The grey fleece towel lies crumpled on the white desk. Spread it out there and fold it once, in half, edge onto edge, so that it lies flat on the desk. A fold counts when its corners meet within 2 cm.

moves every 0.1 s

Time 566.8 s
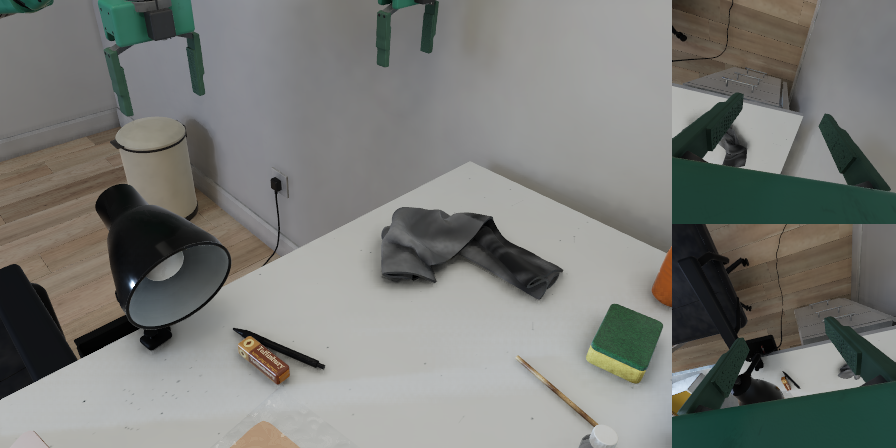C536 R437585443500600500576500565104e358555483 L532588499500600500576500565104e455547549

R500500500500500500460 L500500500500500500460
R504497498498494500460 L500497496499506498460
R509493496496484499460 L501492490499515496460e498505497
R516487493493473498500 L502486483498524493500
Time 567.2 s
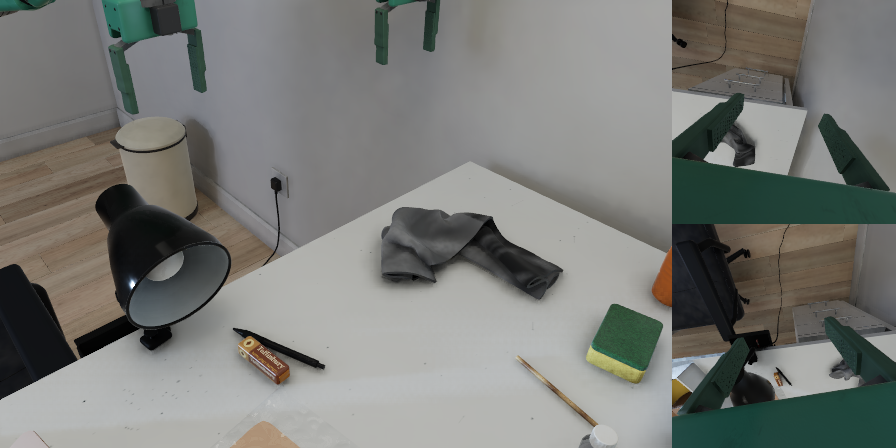C536 R439584442501600497566502575102e359554483 L533586497504600499584498554099e455548549

R520484492491465497500 L502482478497531491460
R523481491489460497460 L502478476496536490460
R523483490489459497460 L502480475496537490460
R523482490489459497460 L503480475497537490463
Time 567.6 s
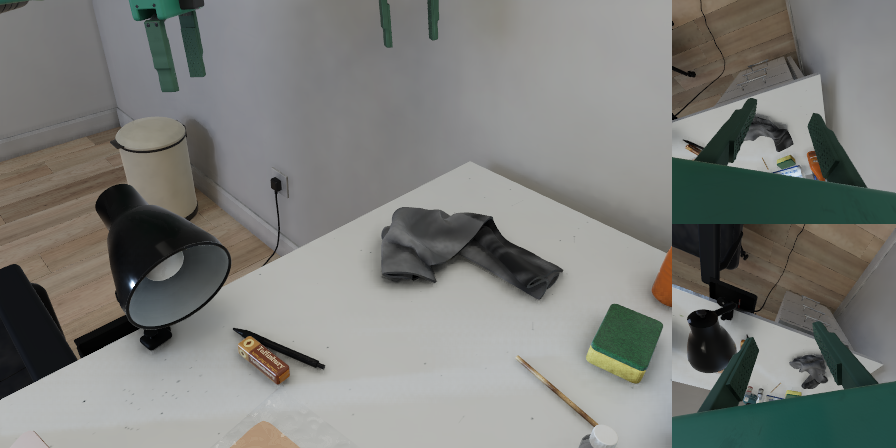C536 R448577438510598485518513598068e362552483 L533578487514598489599487509064e453548547

R523482490488459498462 L502479475498536489500
R523482490487459500500 L502480475499537487500
R523483490486460502500 L502482476501536486500e496495496
R522484490485461503500e504493500 L502483476504535485500e495493495
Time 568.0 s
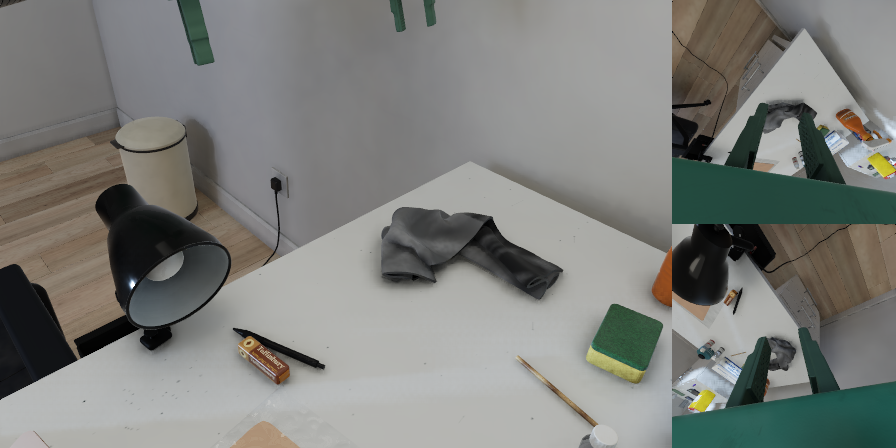C536 R457570434520595476463530588035e365549482 L534570477523595480587470460040e452547546

R522484490484461504500e503498501 L502482476505535484500e495493495
R522485491483461505500e507495500 L502484477505535484500e497499497
R522484491483461505500 L502482477505535484500
R523484490483461505500 L503482476505535483500
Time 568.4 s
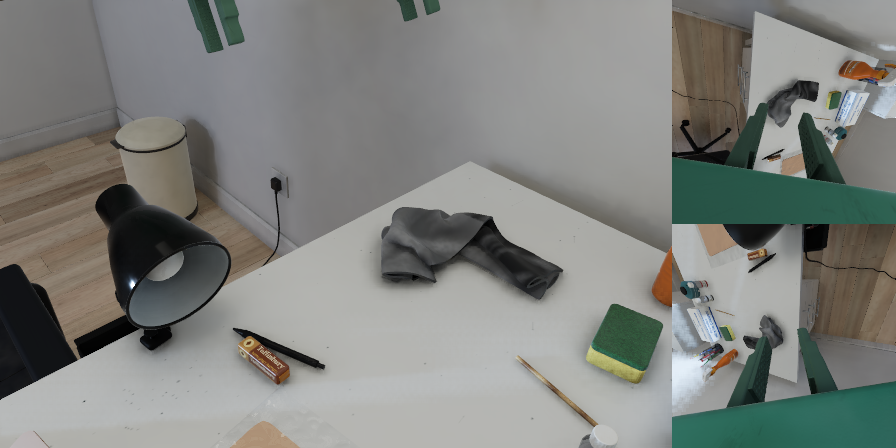C536 R466563430529590468422541547035e368546482 L535563468533590473549459423040e450545543

R523487489483462505500 L503485475506534483500
R524488489481463506500 L502487474508533482500
R525490489479464508500 L503488473510532481500
R526492489478464509500 L502490472512531480500
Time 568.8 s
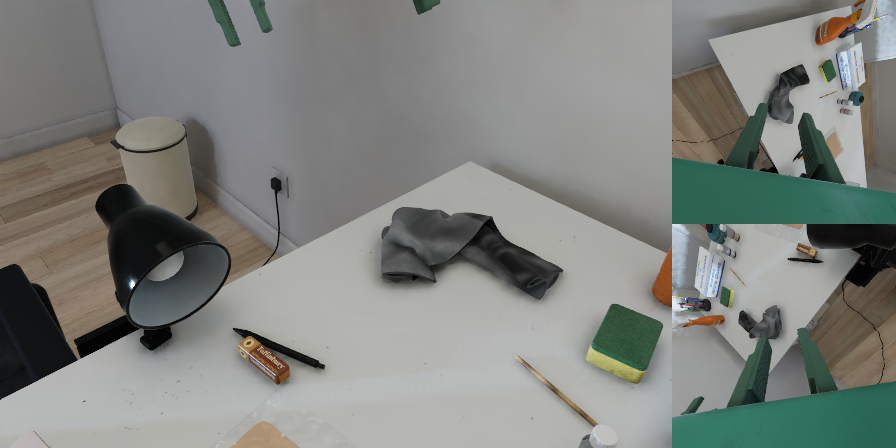C536 R475559426537585463408539498035e371544481 L536559458539586467505462408040e450544540

R526492489477464509500 L503491472512531479500
R526493489478465509500 L502492472512530479500
R526493489477465509500 L503493472512530479500
R525493489479469508500 L502493474511527481500
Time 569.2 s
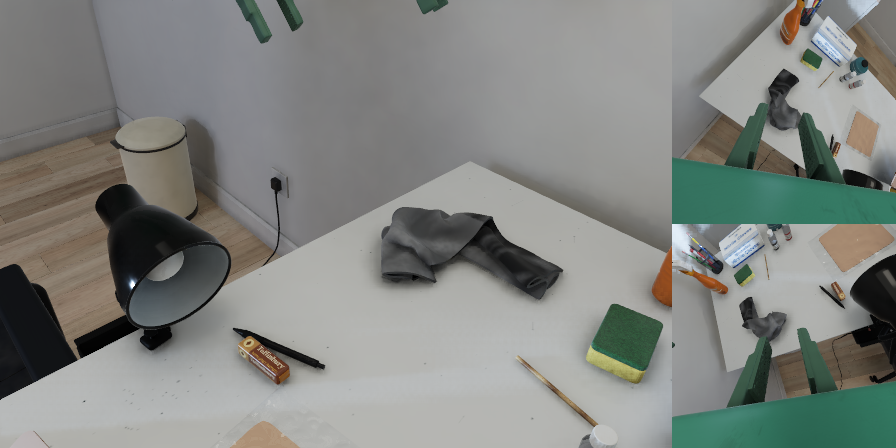C536 R485556421545578458419517444035e375542480 L537555447548579462457483411040e448543536

R520495491483474507500 L502493478509523484500
R514496494488482504500 L501496485506516489500
R506498497494491502500 L501498493
hold
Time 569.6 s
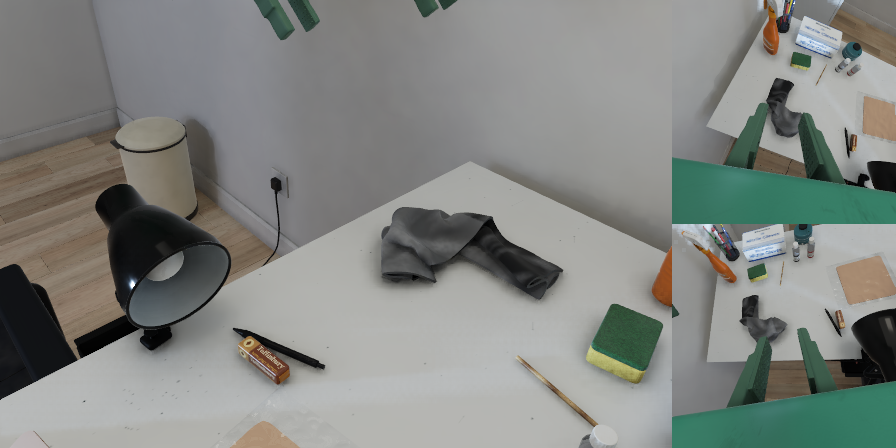C536 R491555419551574457436499423035e377540479 L537554441551575457436500423040e448542534

L500499500500500500500
hold
hold
B500501499
B502509495
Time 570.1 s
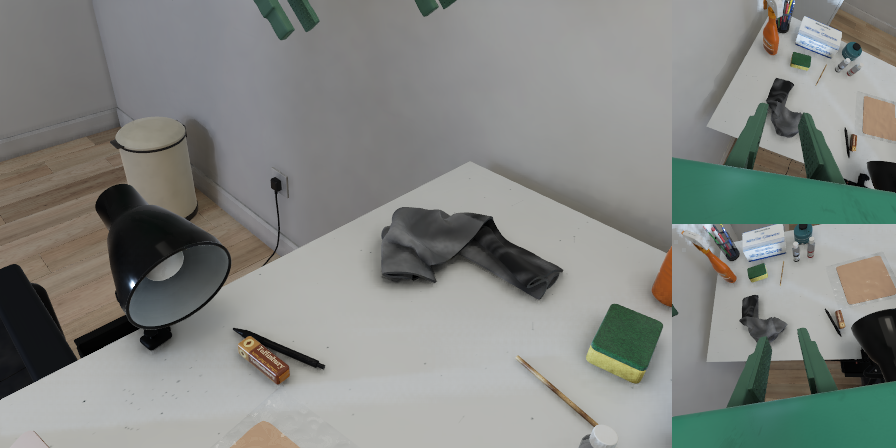C536 R491555419551574457436500423035e377540479 L537553441551575457436500423040e448542534

B504522489
B507537481
L503499502 B510548475
B512557470
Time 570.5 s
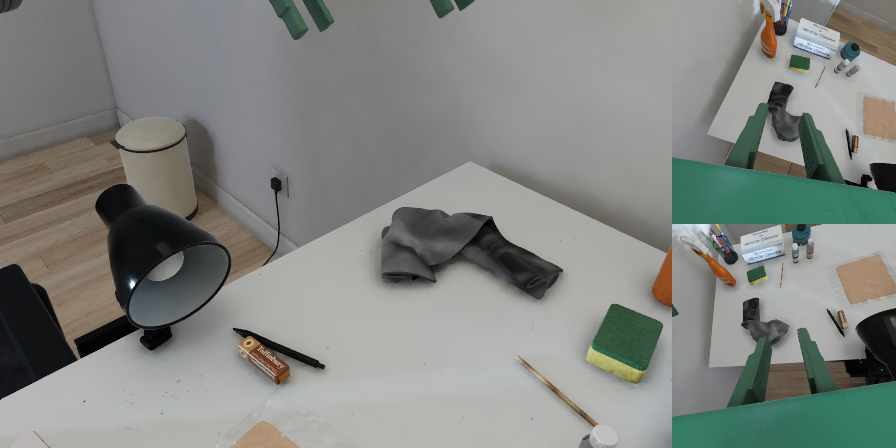C536 R497555419549574455432500426035e385540485 L544554439549575455432500426040e460542537

B513560469
B512558469
B511552472
B509543477
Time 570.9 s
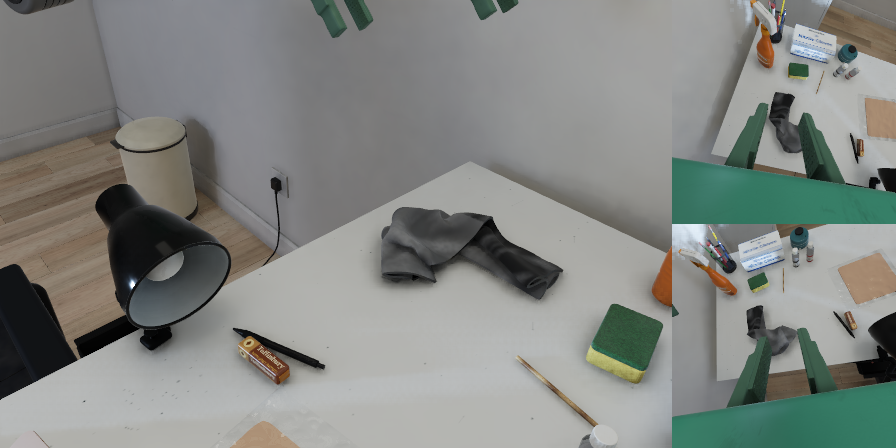C536 R508555420545574450426500433035e403540495 L557553435545575451426500433040e481542540

B503530484
B499515491
hold
R497501499500500500500
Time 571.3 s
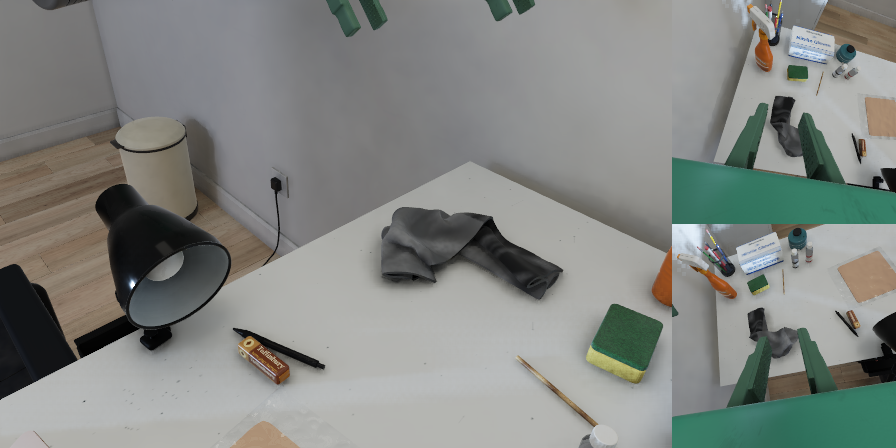C536 R511555421543574449424500435035e408540499 L560554434543575449424500435040e488542542

hold
hold
hold
hold
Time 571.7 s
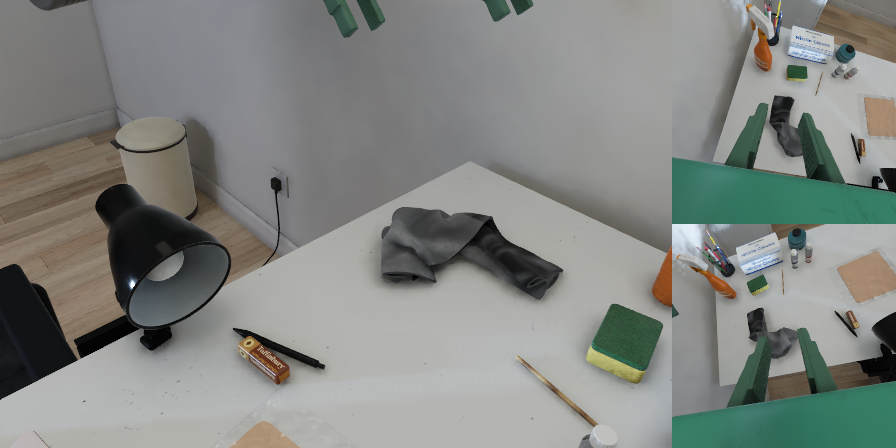C536 R511555420543574449424500435035e408541499 L560553434543575449424500435040e488542542

hold
R500501500 L500501500
R500506500e500505500 L500505500e500505500
R500511500e500511500 L500511500e500511500
R500517500e500518500 L500518500e500518500
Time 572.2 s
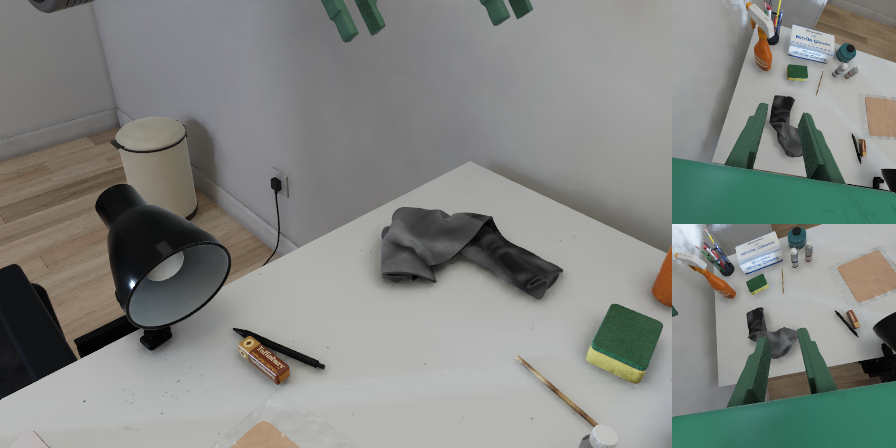C536 R511557420543574449424500435035e408543499 L560556434543575449424500435040e488544542

R500521500e500521500 L500522500e500522500
R500527500e499525500 L500526500e500525501
R500528500e499526500 L500527500e499526501
R500527500e500526500 L500527500e500525501
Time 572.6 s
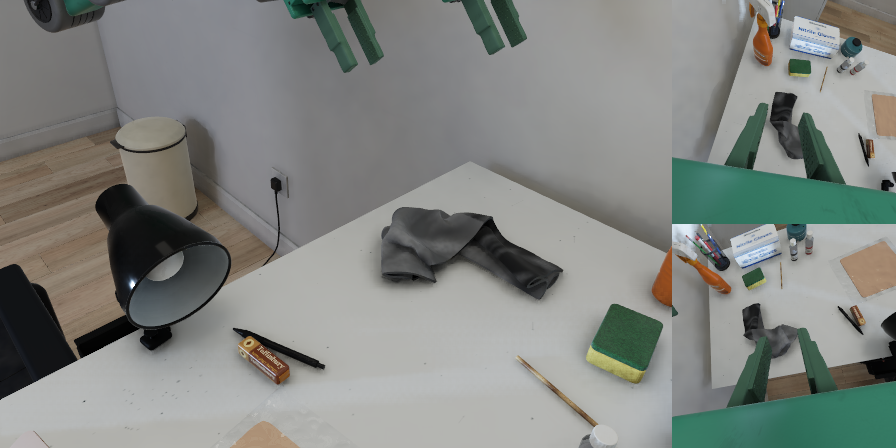C536 R511567420543574449424500435035e408552499 L560566434543575449424500435040e488554542

R500524500e500525500 L500525500e500525500
R500524500e500525500 L500525500e500525500
R500524500e500524500 L500524500e500524500
R500524500e500523500 L500524500e500523500
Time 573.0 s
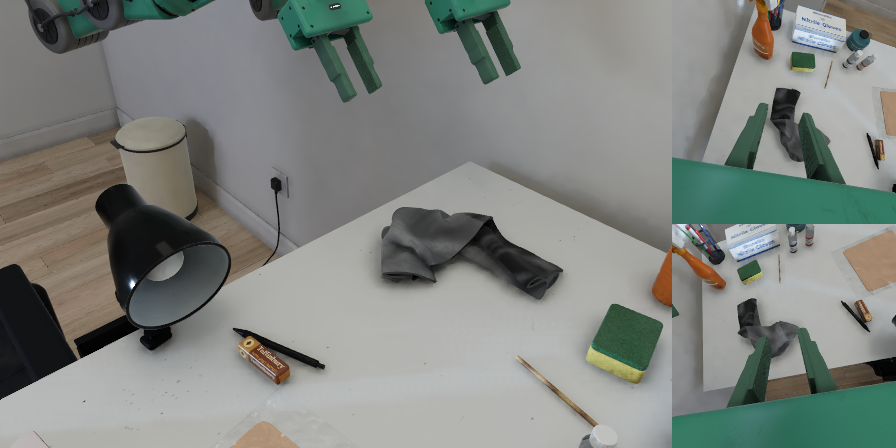C536 R511577420543574449424500435035e408562499 L560576434543575449424500435040e488564542

R500522500e500522500 L500522500e500522500
R500522500e500522500 L500522500e500522500
R500521500e500521500 L500520500e500521500
R500521500e500521500 L500520500e500521500
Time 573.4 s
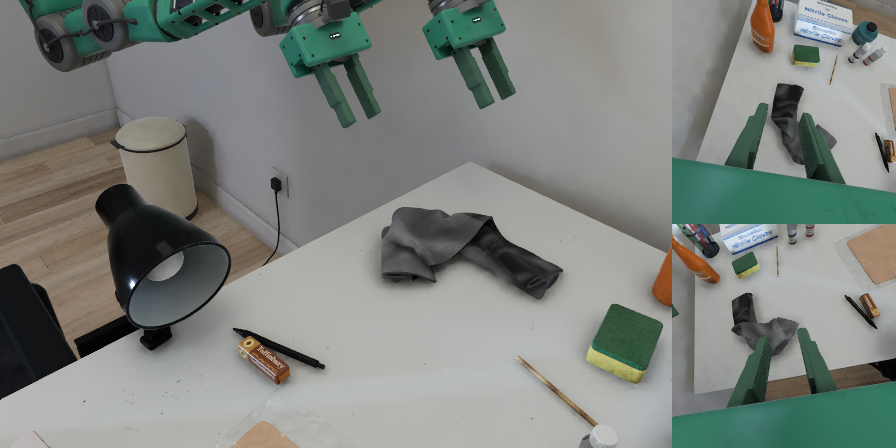C536 R511586420543574449424500435035e408571499 L560585434543575449424500435040e488573542

R500520500e500520500 L500520500e500520500
R500519500e500520500 L500520500e500520500
R500520500e500520500 L500521500e500520500
R500520500e500520500 L500520500e500520500
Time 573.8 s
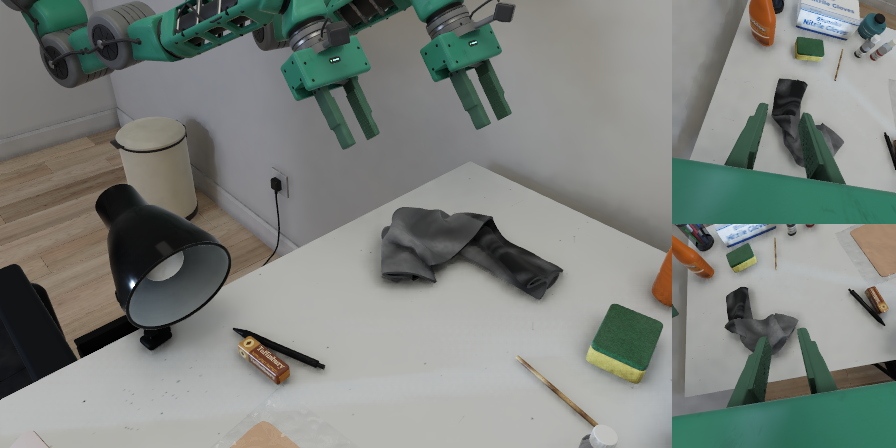C536 R511593420543574449424500435035e408579499 L560592434543575449424500435040e488581542

R500520500e500520500 L500519500e500520500
R500520500e500520500 L500520500e500520500
R500519500e500520500 L500520500e500520500
R500519500e500519500 L500520500e500519500
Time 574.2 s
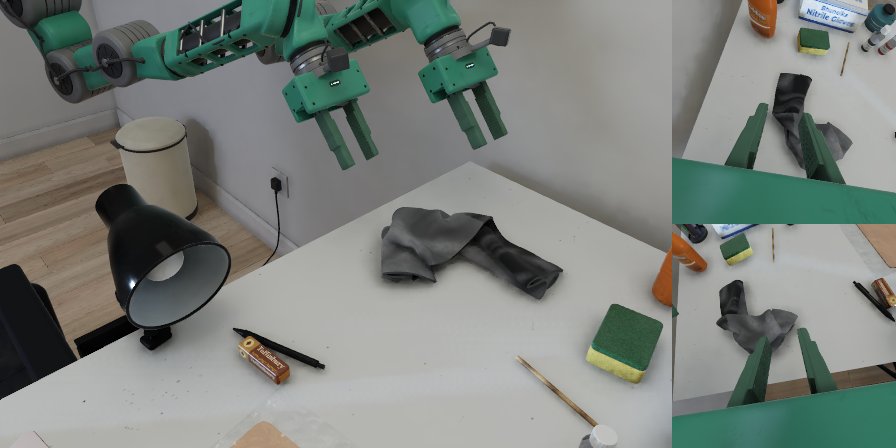C536 R511602420543574449424500435035e408587499 L560601434543575449424500435040e488589542

R500516500e500517500 L500516500e500517500
R500512500e501514500 L500511500e501515499
R500506500e501509499 L500506500e501509499
hold
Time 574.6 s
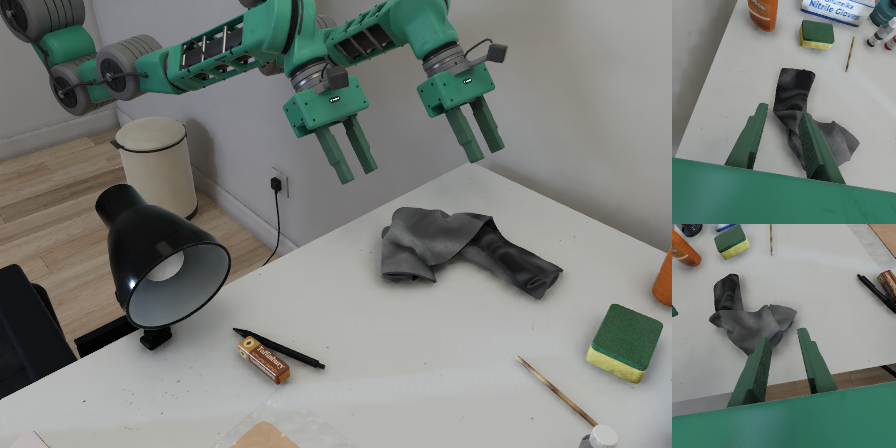C536 R511607420543574449424500435035e408593499 L560606434543575449424500435040e488595542

hold
L500500500
hold
hold
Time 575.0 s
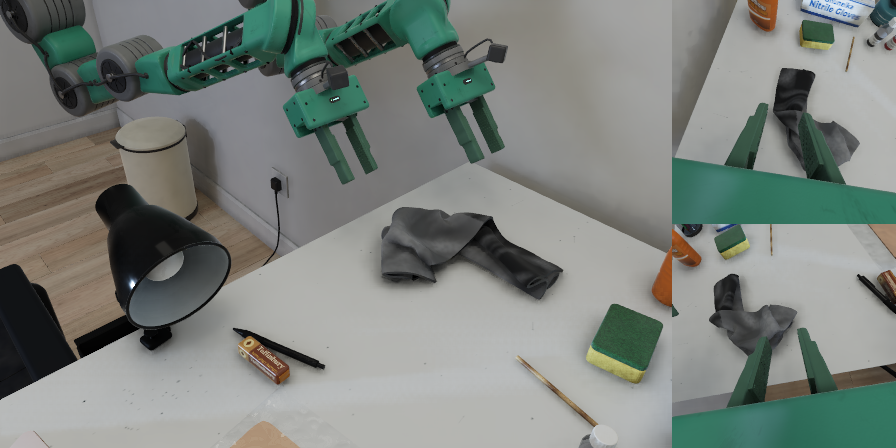C536 R511607420543574449424500435035e408593499 L560606434543575449424500435040e488595542

R505508494499503499500 L507509491498498500500
R511516487498506499500e511508495 L515518480496496500500e503501495
R517525481498508499500e510506496 L522528470494494499500e509504485
R521527477497510498500e509500496 L527529465492492499500e510504481
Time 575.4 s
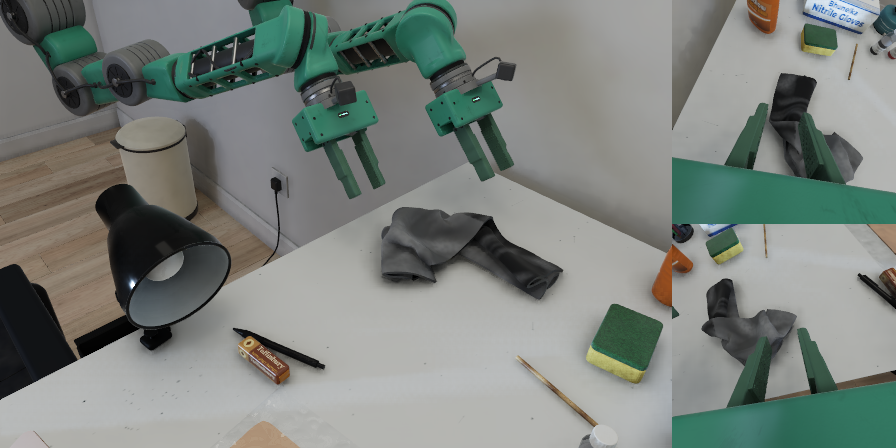C536 R514613416541573445420500440035e411594498 L565612428546572448427497432040e490595538

R522530476497511498500 L528533463491492499500
R522531476497511498500 L527533464491492499500
R520529479497509498500 L524533468492493499500
R515528484498507498500 L520529473493494499500
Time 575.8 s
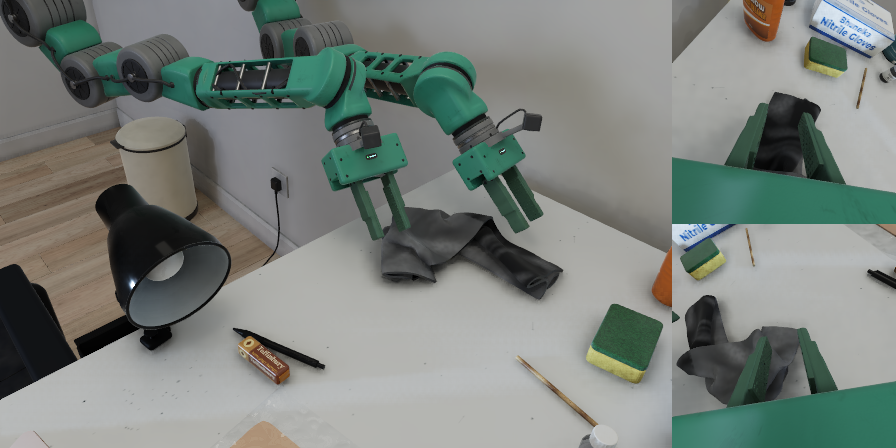C536 R523625406534570437412499453035e420591494 L575625413552566446435490425040e495594529

R510525490498505498500 L512527483495497499500
R505524495499503499500 L506524491497498499500
R501521499 L502520497
R500514500 L500515499
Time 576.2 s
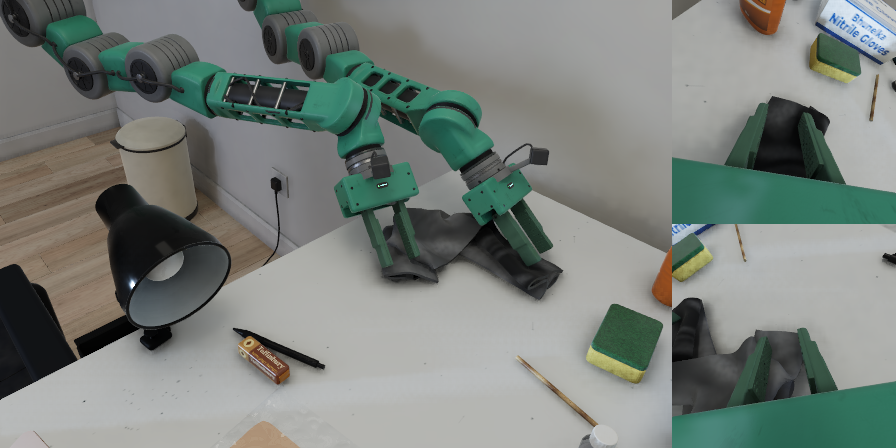C536 R525634403531568434410500457035e423591492 L579635409555563445438487423040e497594525

R500509500 L500508499
L500504500
hold
R499503500
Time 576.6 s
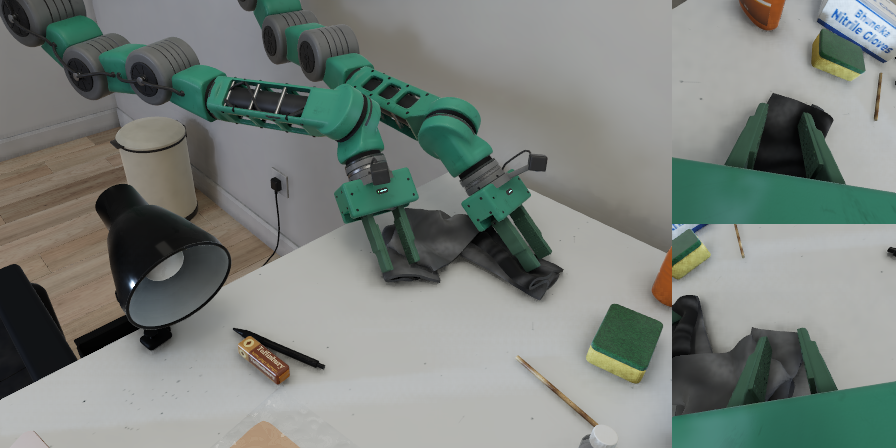C536 R526635403532568434410500457035e423592492 L579637408555563445438487423040e497595525

hold
R499503500500500501490 L499502500500500500490
R499503500500500501490 L499502500500500500490
R499503500500500500490 L499501501500500500490
L500501501
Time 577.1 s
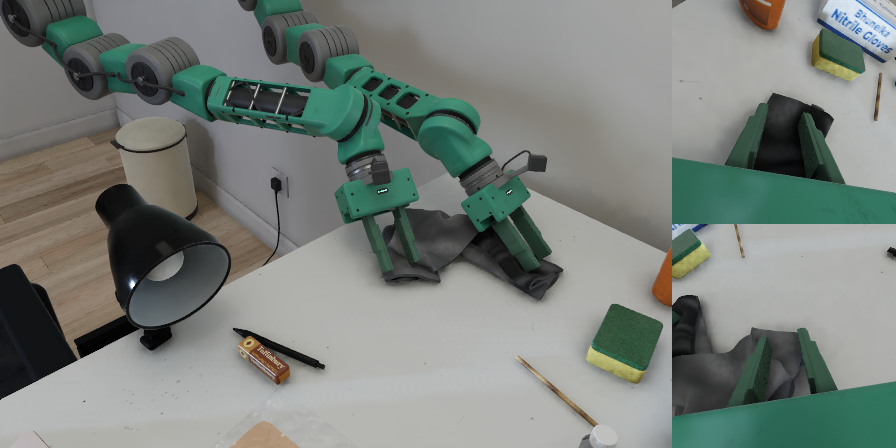C536 R526635403532568434410500457035e423592492 L579637408555563445438486423040e497595525

hold
R499502500500500501490 L500501500501500500490
R499502501500500501490 L500501501500500500490
R499502501500500501490 L499501501500500500490
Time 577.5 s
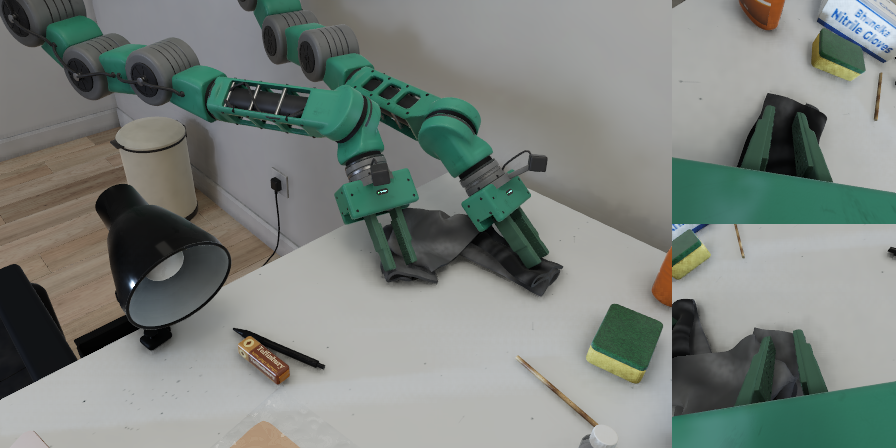C536 R526635403532568434410500457025e423592492 L579637408555563445438486423021e497595525

R498502501500500501490 L499502501500500500490
L499500500500500500491
R499502500501500500490 L500501500501500500493
R499502500501500500492
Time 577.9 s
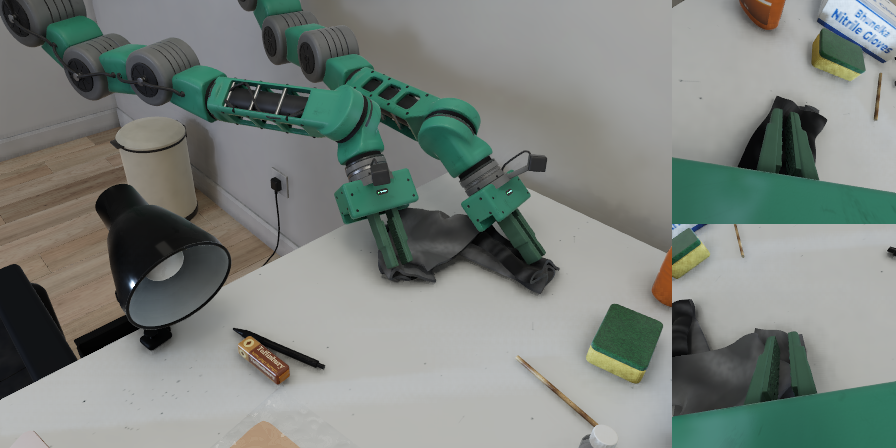C536 R526636403532568434410500457014e423592492 L579637408555563445438486423007e497595525

R499501500500500500493
hold
R499501501500500500495
hold
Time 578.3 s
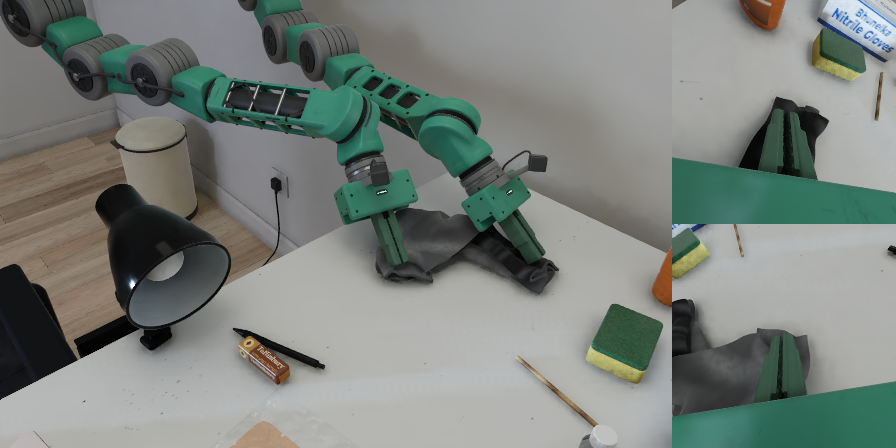C536 R525636403532568434410500457000e423592492 L579637408555563445438487423005e497595525

hold
hold
hold
hold
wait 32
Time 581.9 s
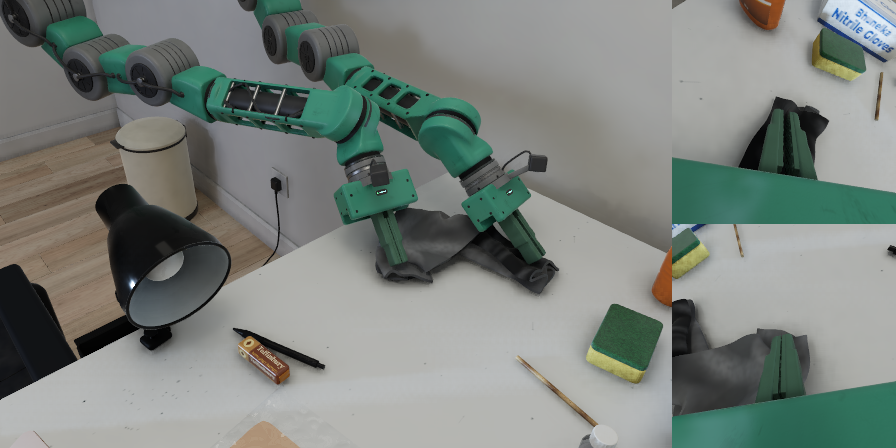C536 R525636403532568434410501457000e423592492 L579637408555563445438487423005e497595525

R500501500500500501534
hold
hold
hold
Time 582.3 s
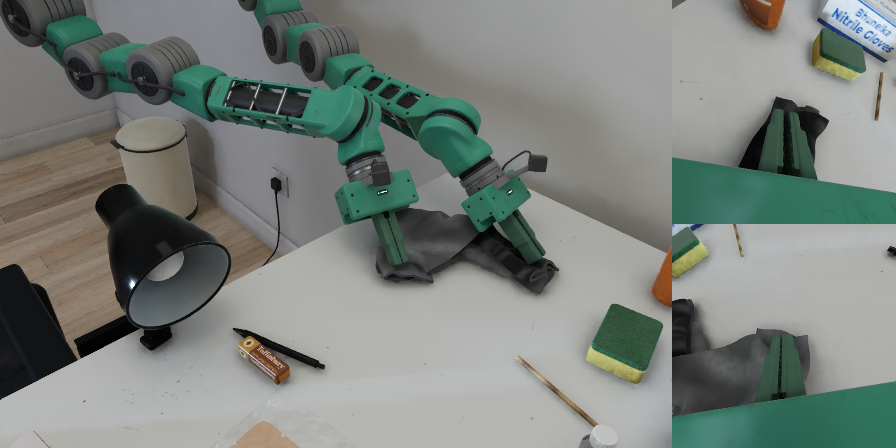C536 R526636403531568434410500457003e424591492 L579637408555563445438487423005e497595525

hold
hold
hold
hold
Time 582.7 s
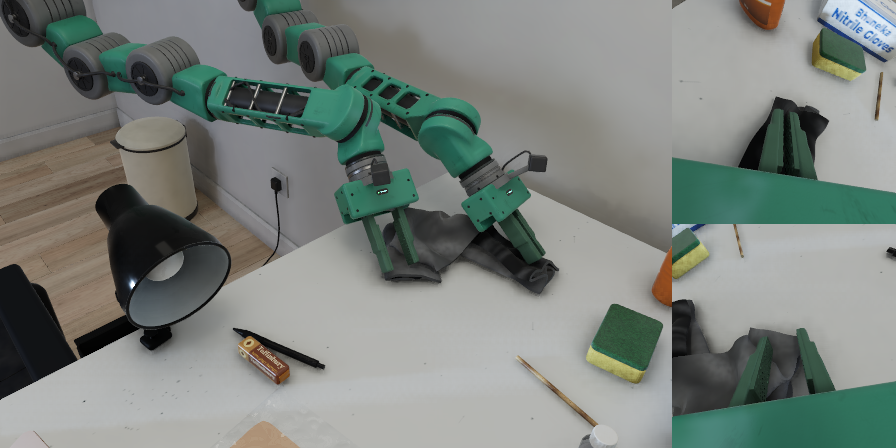C536 R525636403531568434410500457034e424591492 L579637408555563445438487423005e497595525

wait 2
R499503501
R499504501
R500505501
hold
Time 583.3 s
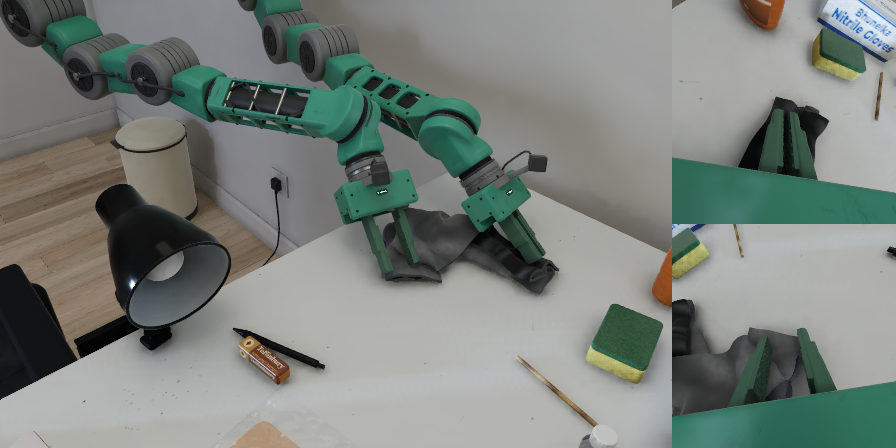C536 R526636403531568434410500457034e424592492 L579637408555563445438487423005e497595525

hold
R499504501
hold
R499504501500500500490
R499504501500500500490
R499504501500500500490
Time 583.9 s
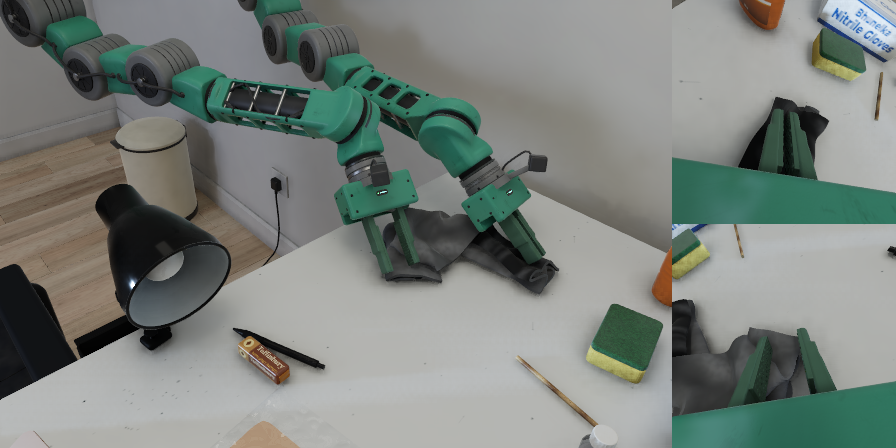C536 R526636403532568434410500457034e423592493 L579637408555563445438487423005e497595525

hold
R499504501501500501500
R499504501501500501490
R498503500500500501490
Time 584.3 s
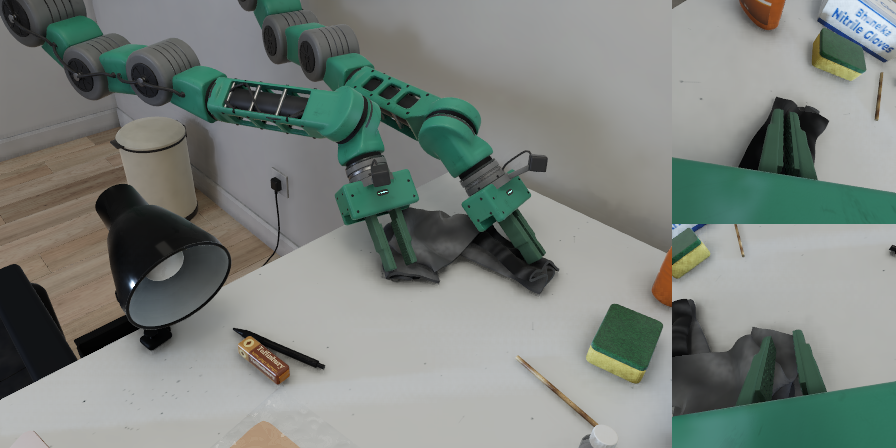C536 R526636403532568434410501457022e423592492 L579637408555563445438487423005e497595525

R498503500500500501490
R498503501500500501492
R499502501501500500494
R499503501
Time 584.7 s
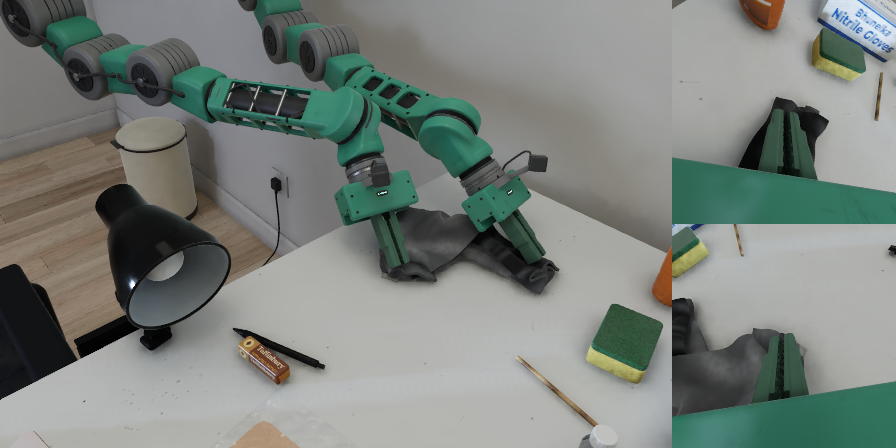C536 R526636403532568434410500457003e423592492 L579637408555563445438487423005e497595525

R499502500500500500495
hold
hold
hold
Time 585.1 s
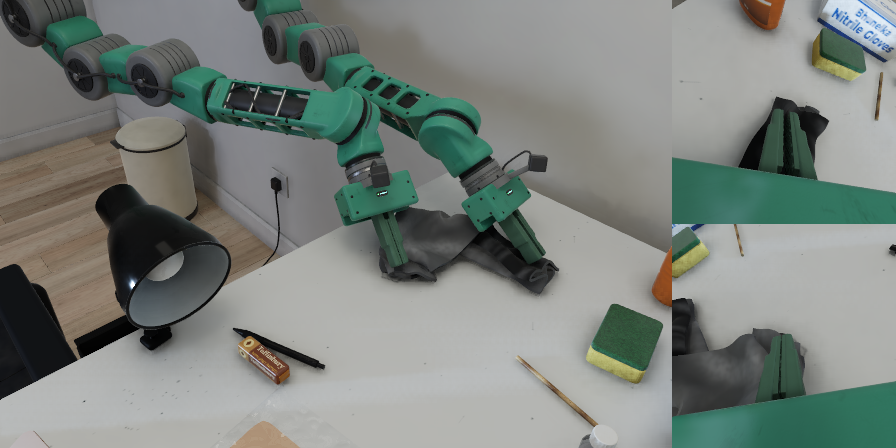C536 R526636403532568434410500457000e423592492 L579637408555563445438487423005e497595525

hold
hold
hold
R499502501502503498514
R499502501503505496529
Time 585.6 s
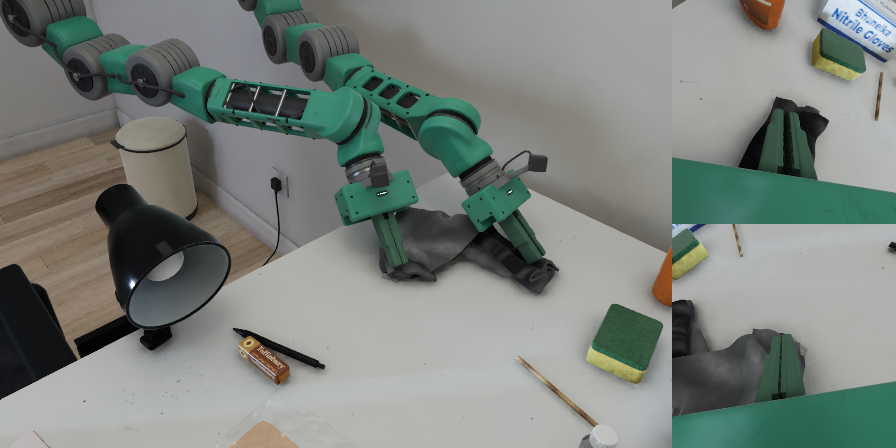C536 R526636403532568434409503459000e423592492 L579637408555563445438487423005e497595525

R502502502501504496500
R505502503499502497540
R508502505498500499537
R509501505498500499540
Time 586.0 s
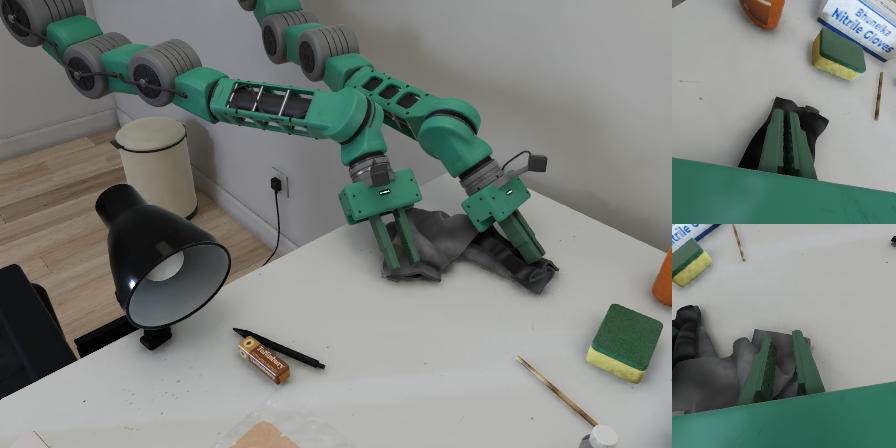C536 R528636404532566432408505461027e424593493 L579637408555563445438487423005e497595525

R509502505498500499536
R508502505498500499500
R508502505498500499500
R507502504
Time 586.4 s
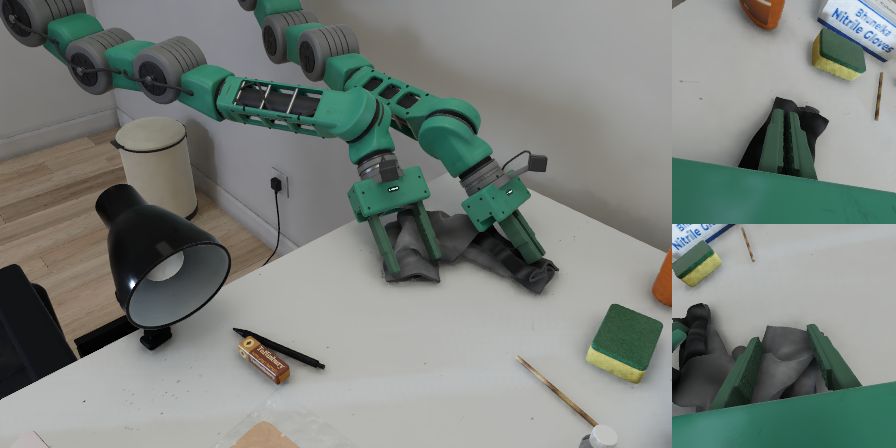C536 R531636406533563430408505461058e426592494 L579637408555563445438487423005e497595525

R504503502499500499500
hold
hold
hold
hold
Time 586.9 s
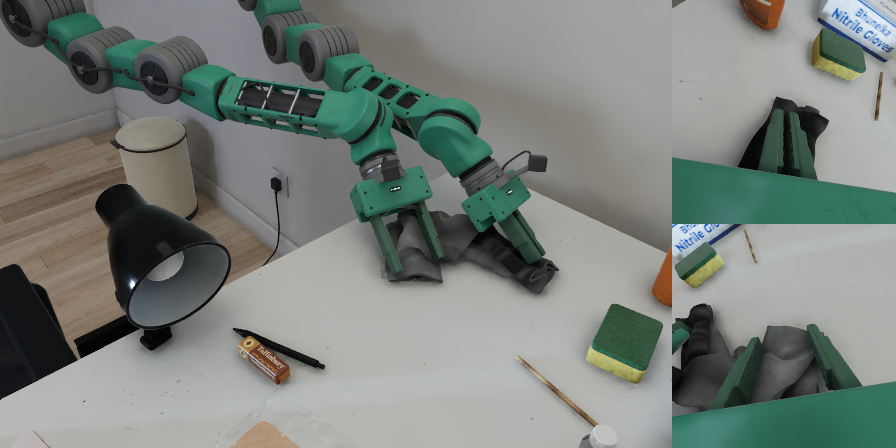C536 R532636406534562429408505461058e427592494 L579637408555563445438487423005e497595525

R501499501500495502500
R503495500499490504490
R504494499498487505490
R506495498497485505490
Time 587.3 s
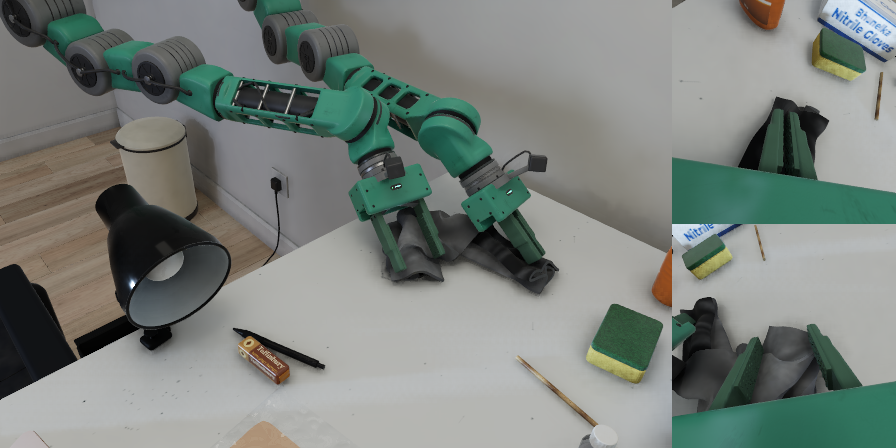C536 R533634406538563432413500451058e426592494 L579637408555563445438487423005e497595525

R507498497496485505500
R508500497496485505500
R507503498497487505490
R505504498497490504500
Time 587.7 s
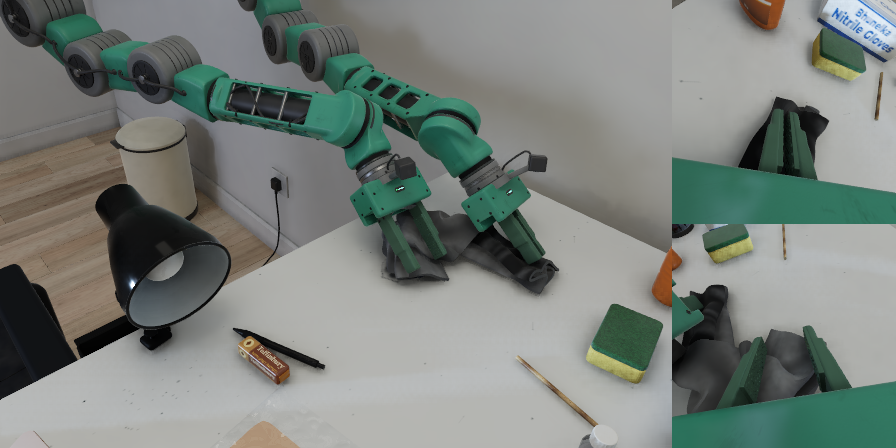C536 R536634405547563438425491435048e425590492 L579637408555563445438487423005e497595525

R503507499
R501510500
R500507501
R500503501
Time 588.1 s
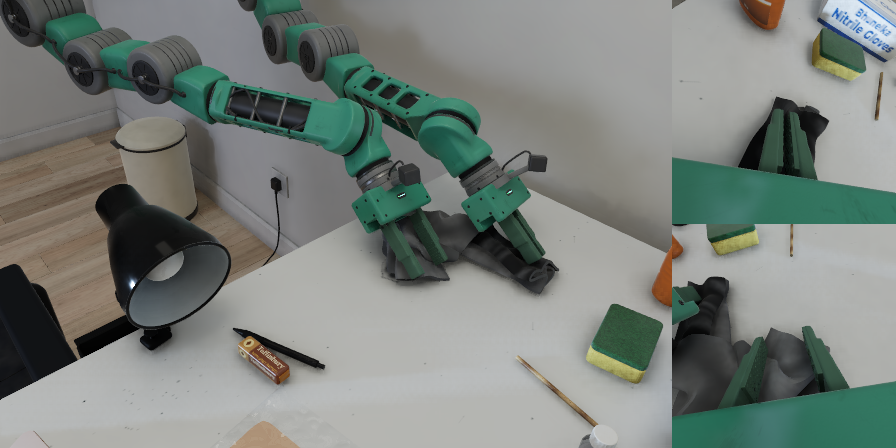C536 R537636404548563439428489432046e425591491 L579637408555563445438487423005e497595525

hold
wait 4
R500503500500500500490
R499503500500500500490
R499503501500500500490
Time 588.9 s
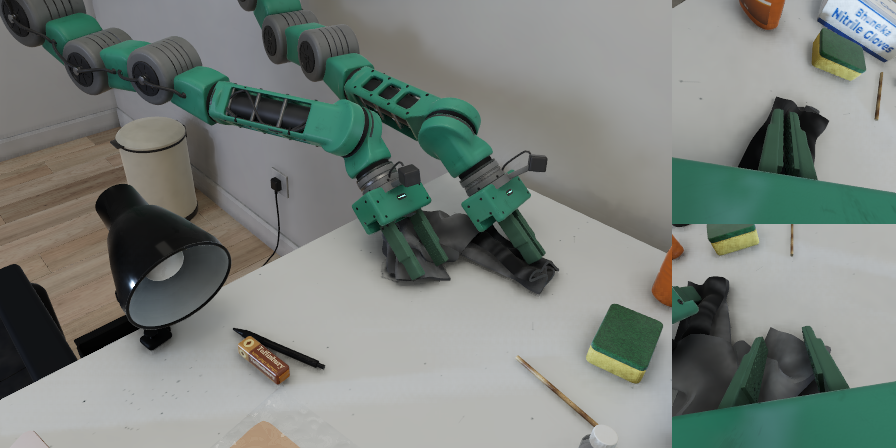C536 R537637404549562439428489432046e425591491 L579637408555563445438487423005e497595525

R499503501
R499502501500500501490
R499501500500500501490
R499501500500500501490
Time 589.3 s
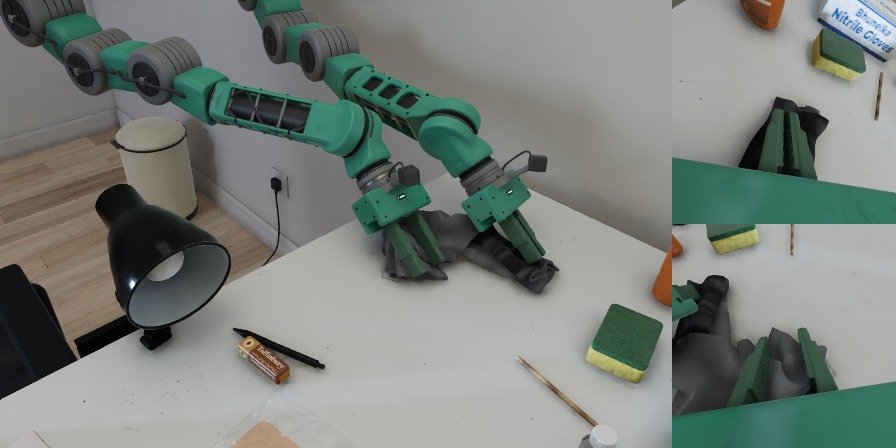C536 R537637404548563439428489432033e425591491 L579637408555563445438487423005e497595525

R499501500500500500490
R500500500500500500490
R500501500500500500490
R500500500500500500491
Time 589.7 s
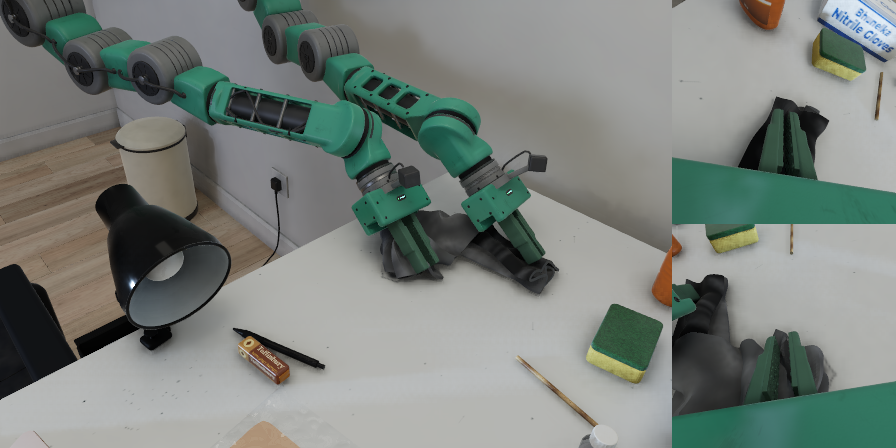C536 R537637404548563439428489432013e425591491 L579637408555563445438487423005e497595525

R499500501500500500494
hold
hold
hold
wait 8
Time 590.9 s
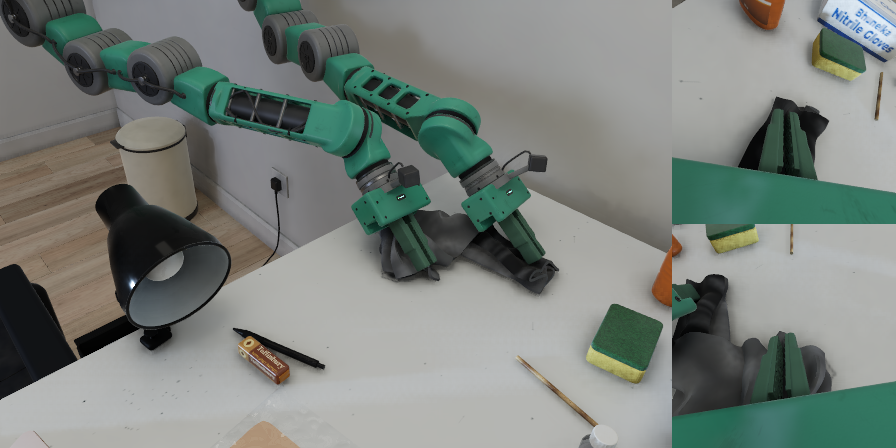C536 R537637404548563439428489432006e425591491 L579637408555563445438487423005e497595525

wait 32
R499501500
hold
hold
hold
R493488501502501500500 L497488506501501500500
R486474501503502499500 L494475512503503499500
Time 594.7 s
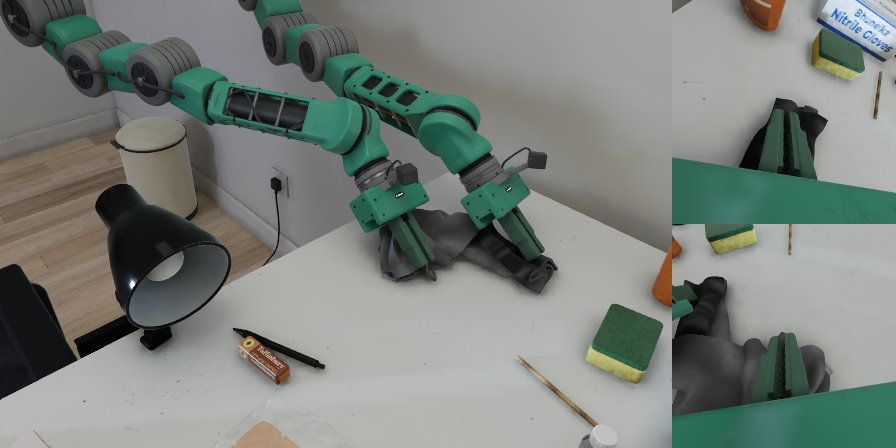C536 R536636404548563439428490432006e424591491 L579636409554564445437487423005e497595526

R479459501504504499500 L491460518504504499500
R475455501505504499500 L490454520505504499500
R474449501505505499500 L490448521506504499500
R473449500505505499500 L490447522506504499500
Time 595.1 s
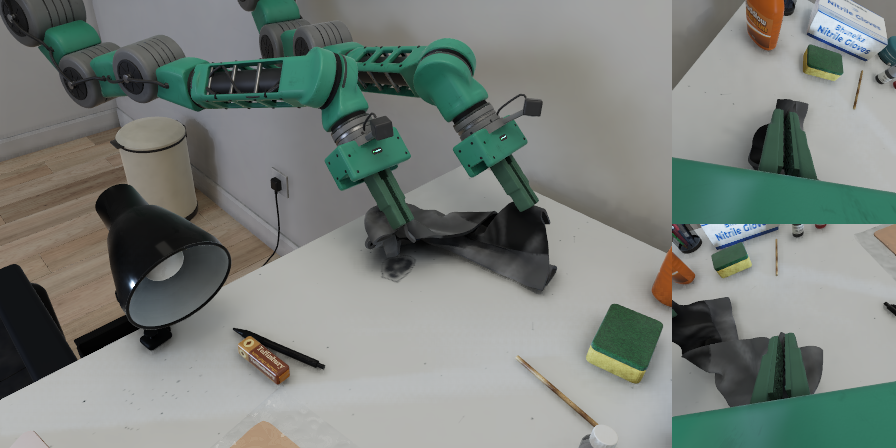C536 R525616405546566441423496436006e418591492 L574616418552567447432494427005e494594531

R473450501505505500500 L489449523506504499500
R472452502504504500500 L487451526505504499500
R471457506503503499500 L483456530504503499500
R468465508502502499500 L478463534502501499500
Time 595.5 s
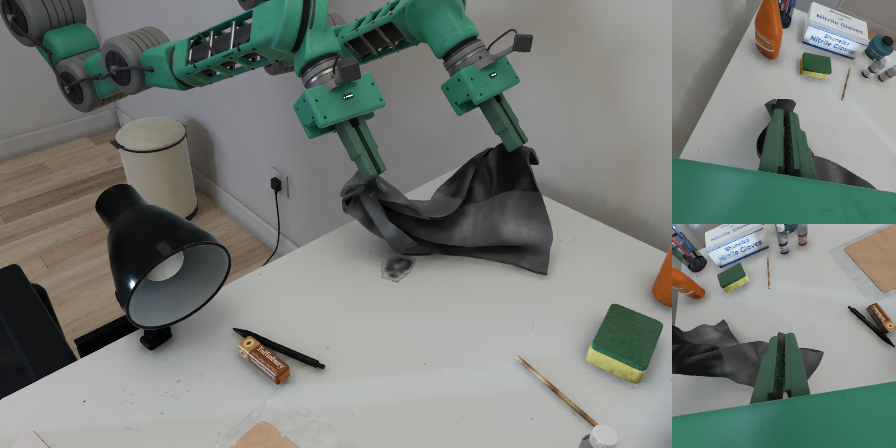C536 R514598407544568442420500440006e413587493 L568598429551569448429499430005e492591536

R465470511 L474469538501500499500
R464473512499501500500 L471472541500500499500
R465474513499501499490 L471473542499500499500
R465474513498501499500 L471473543499500499500
